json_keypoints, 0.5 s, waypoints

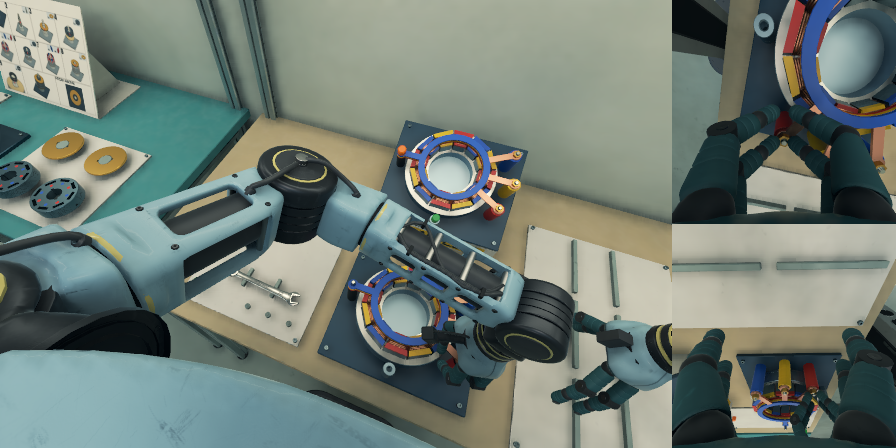R 351 -291 987, 0 26 -97, -100 1 0, 112, tips 19 -66 132, 19 66 131, -19 66 131, -19 -66 131. L 289 -119 967, -3 8 -100, 96 26 0, 8, tips 19 12 131, 19 -12 131, -19 -12 131, -19 12 131. Base. Camera 119 24 1531, 51 21 -83, 38 -93 0
{"right": {"points": [351.1, -321.2, 1102.9, 417.0, -291.2, 986.8, 285.3, -289.8, 987.0], "thumb": [18.9, -66.4, 131.5], "index": [18.6, 65.7, 131.4], "middle": [-18.6, 65.7, 131.4], "ring": [-18.6, -65.9, 131.1]}, "left": {"points": [292.0, -129.2, 1086.6, 302.1, -115.6, 967.0, 275.3, -122.9, 967.1], "thumb": [18.5, 12.3, 130.9], "index": [18.6, -11.7, 131.2], "middle": [-18.6, -12.0, 130.7], "ring": [-18.6, 12.1, 130.6]}, "base": [0.0, 0.0, 0.000]}

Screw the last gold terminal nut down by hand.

{"right": {"points": [350.9, -321.2, 1102.9, 416.8, -291.2, 986.8, 285.2, -289.8, 987.0], "thumb": [19.0, -66.3, 131.6], "index": [18.6, 65.6, 131.5], "middle": [-18.6, 65.6, 131.5], "ring": [-18.6, -66.6, 131.2]}, "left": {"points": [295.0, -130.5, 1084.5, 310.9, -122.2, 965.0, 283.5, -117.0, 965.0], "thumb": [18.5, 12.5, 130.9], "index": [18.6, -11.8, 131.1], "middle": [-18.6, -8.0, 129.1], "ring": [-18.6, 6.1, 129.2]}, "base": [0.2, 0.1, 0.000]}
